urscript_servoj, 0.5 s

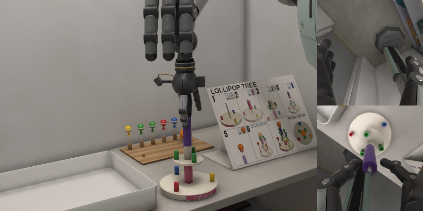R joints 111 40 -126 122 -63 2 -97, 436 -202 223, 0 0 -100, -9 -100 0, 36, tips 0 -28 145, 23 100 132, 0 26 146, -23 102 129. L joints 1 134 14 119 -76 44 -140, 390 402 506, 0 0 -100, 0 -100 0, 126, tips 0 76 145, 23 -74 147, 0 -74 147, -23 -74 147. Torso joints 913. Base. Camera 315 1023 562, 16 -96 -23, -99 -15 -4
servoj([1.9326, 0.6922, -2.1996, 2.1302, -1.0967, 0.0342, -1.6960]) # right
rq_move(182) # right
set_thumb([0.000, -0.028, 0.145]) # right
set_index([0.023, 0.100, 0.132]) # right
set_middle([0.000, 0.026, 0.146]) # right
set_ring([-0.023, 0.102, 0.129]) # right
servoj([0.0137, 2.3370, 0.2360, 2.0786, -1.3183, 0.7676, -2.4407]) # left
rq_move(0) # left
set_thumb([0.000, 0.076, 0.145]) # left
set_index([0.023, -0.074, 0.147]) # left
set_middle([0.000, -0.074, 0.147]) # left
set_ring([-0.023, -0.074, 0.147]) # left
set_torso([0.913])
set_base([0.000, 0.000, 0.0000])

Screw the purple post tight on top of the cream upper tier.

servoj([1.9700, 0.6642, -2.2514, 2.1295, -1.0546, 0.0479, -2.8170]) # right
set_index([0.023, 0.104, 0.128]) # right
set_ring([-0.023, 0.103, 0.130]) # right
servoj([0.0131, 2.3360, 0.2357, 2.0797, -1.3177, 0.7663, -2.4398]) # left
set_base([0.000, 0.000, 0.0003])
